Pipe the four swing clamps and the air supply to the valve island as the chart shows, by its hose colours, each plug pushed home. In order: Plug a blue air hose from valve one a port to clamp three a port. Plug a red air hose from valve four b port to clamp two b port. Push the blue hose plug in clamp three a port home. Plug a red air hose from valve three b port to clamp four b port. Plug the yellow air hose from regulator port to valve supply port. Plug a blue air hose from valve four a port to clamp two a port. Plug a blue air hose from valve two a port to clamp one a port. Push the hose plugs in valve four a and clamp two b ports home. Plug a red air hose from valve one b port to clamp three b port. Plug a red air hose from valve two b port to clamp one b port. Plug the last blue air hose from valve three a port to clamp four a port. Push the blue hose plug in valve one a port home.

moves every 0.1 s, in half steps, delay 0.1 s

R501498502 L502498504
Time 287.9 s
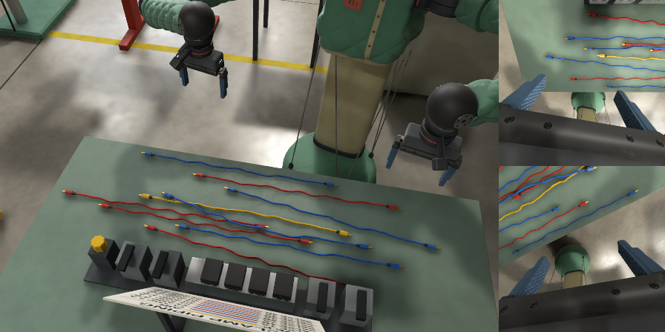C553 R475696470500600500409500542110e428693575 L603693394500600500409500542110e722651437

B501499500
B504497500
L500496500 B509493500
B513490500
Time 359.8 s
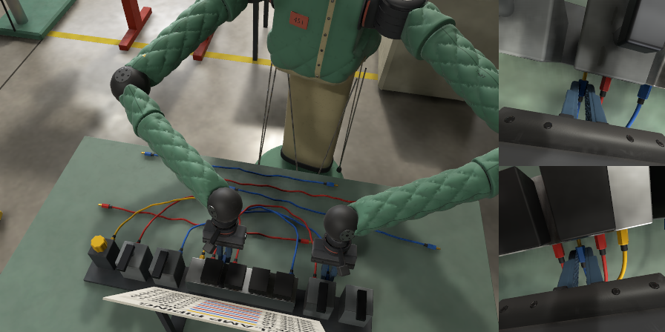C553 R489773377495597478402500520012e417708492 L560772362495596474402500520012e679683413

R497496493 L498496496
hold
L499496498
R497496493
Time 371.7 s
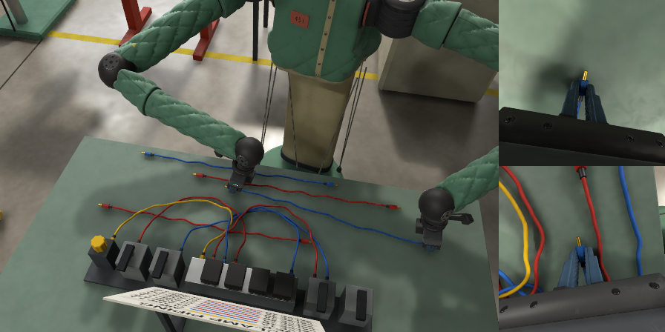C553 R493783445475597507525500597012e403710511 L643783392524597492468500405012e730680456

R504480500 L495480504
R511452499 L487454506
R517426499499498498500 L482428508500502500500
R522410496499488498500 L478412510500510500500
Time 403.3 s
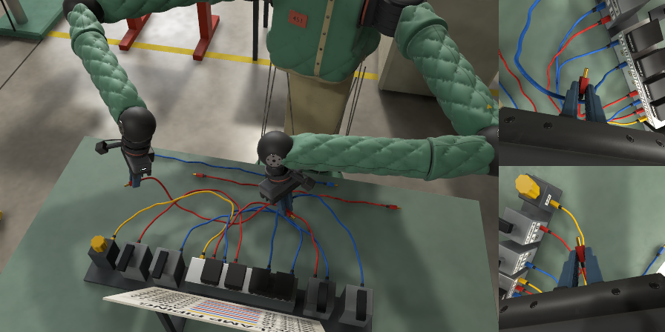C553 R431734415479597487447500584012e384672534 L532736394515596479419500442012e651674403

R575522448500460500500e532518430 L502540453500542500500e503504501
R559550446500460500500e532532432 L498568457500542500500e498534501
R542568448500460500500 L493570461500540500500
R527580450499458498500 L493574466501542502500
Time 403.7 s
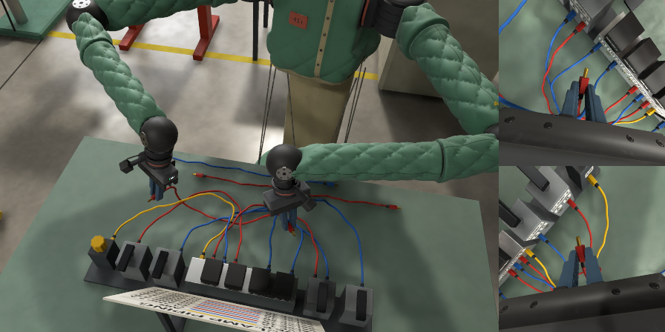C553 R444739406482597482427499568012e388674525 L533743385510597476406501465012e653675403

R518580454499460498500 L492572468499542503500
R514584458499460498500 L493572470498542501500
R510582460498460501500 L492570473500542500500
R508572465498462501500 L491560476500540500500
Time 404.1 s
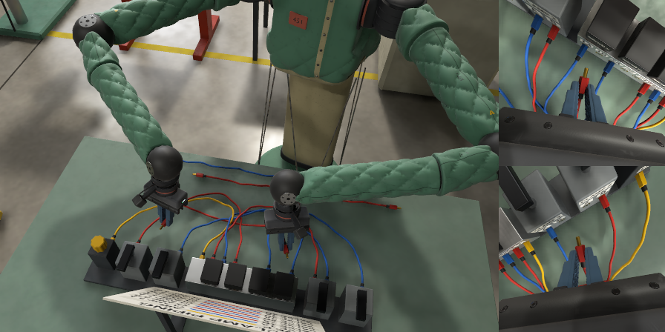C553 R448758395490597478409500541012e394684516 L531761377501597474400501497012e654684404

R506564471500464500500 L494554478501536502500
R505546478499476498500 L494538483499524503500
R504530485499488498500 L498526490500512500500
R501516493 L498512496
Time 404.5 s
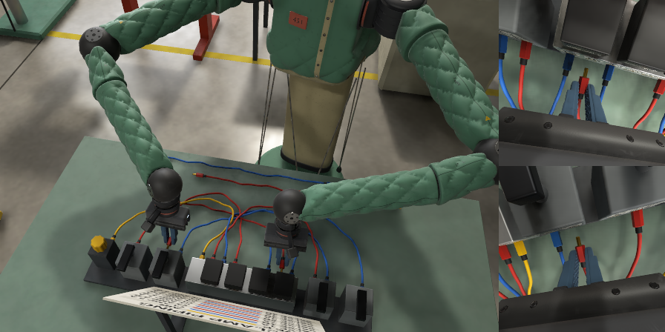C553 R450770389495597477402500522012e396689513 L529770373495597475402500518012e654687404

L500504500
R501500502 L499498503498500501500
hold
L501496502
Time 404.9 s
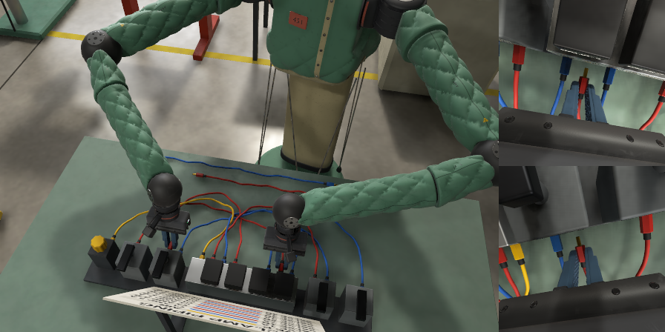C553 R450772387496597476402501520012e397690512 L529773372495597475402500520012e654688404

hold
hold
hold
R499496503 L499496503
R498496505 L497496503
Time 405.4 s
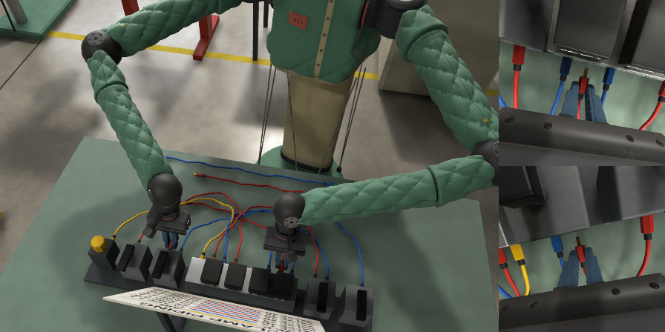C553 R450773387496597476402501520012e397690512 L529773372495597475402500520012e654688404

hold
R499498503
hold
hold
R500496496 L498496496500502500500
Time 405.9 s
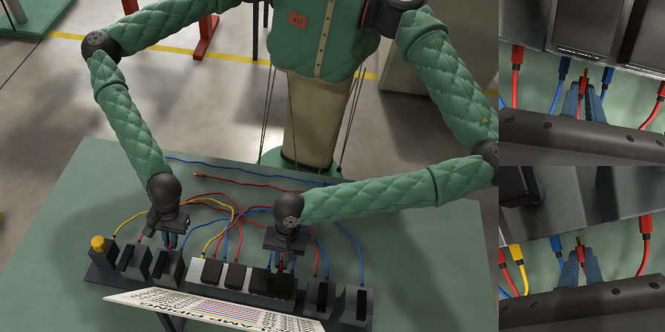C553 R449773388496597476402501520012e397690512 L529773372495597474402500520012e653688404

R498496492 L498496492500504500500
R498498490 L498496490
R498498492 L498496492
R499496494498500501500 L497496493
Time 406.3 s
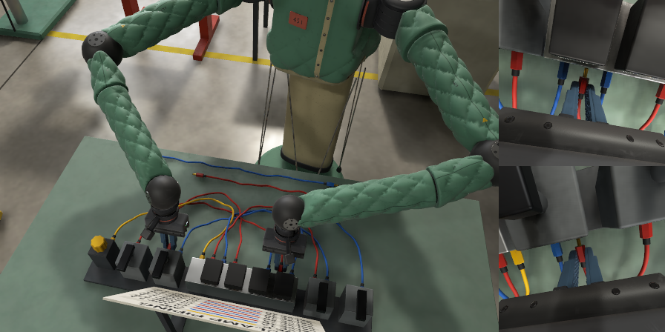C553 R449773386496597476402501520012e398691511 L528773370495597475402500521012e653688404

R499496494 L497496495
hold
hold
hold
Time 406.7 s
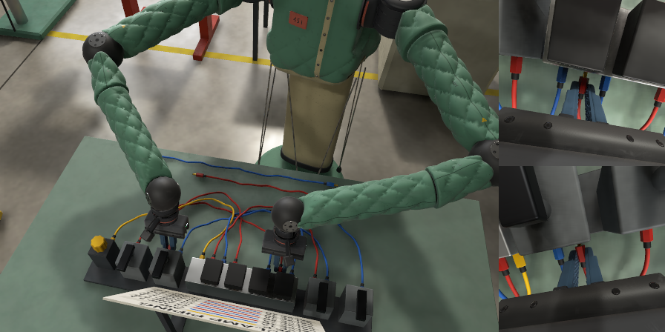C553 R449773384495597476402500520012e398691510 L528772369495597475402500521012e652688404

R499498494 L498496492
R498498486 L497496484
R495498480 L495496480
R496498482 L496498482
L497498484
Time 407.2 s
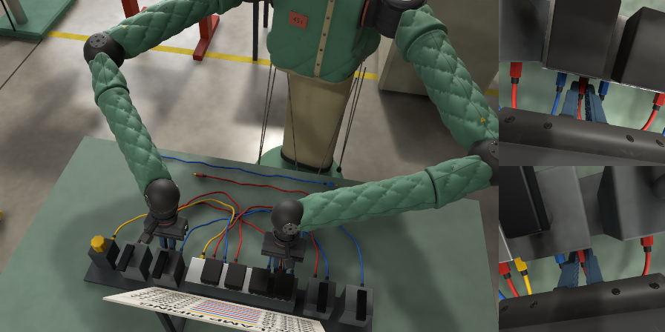C553 R448772383496597476402500520012e400691508 L528772367495597476402500521012e651688404

hold
R499498498 L499498498
R500498504 L502498504
R501498506
